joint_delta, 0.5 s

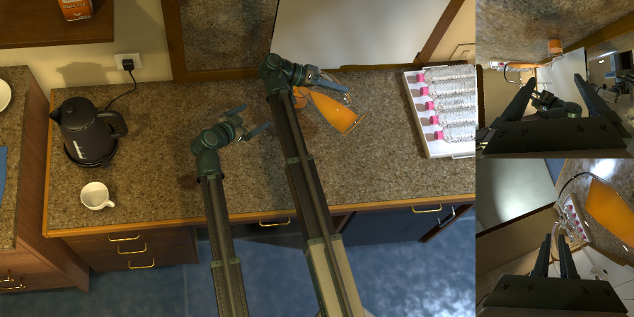R joints 39 205 193 -72 -108 32, 484 -791 255, -81 -51 -29, 45 -22 -86, 14. L joints -41 188 212 57 -58 -71, 645 -564 214, -6 -88 -47, 100 -7 0, 80. Torso joints 598. Camera 215 97 1586, 25 -34 -91, -77 -63 3

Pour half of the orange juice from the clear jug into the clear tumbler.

R514484484590552596486 L500500500501500500500
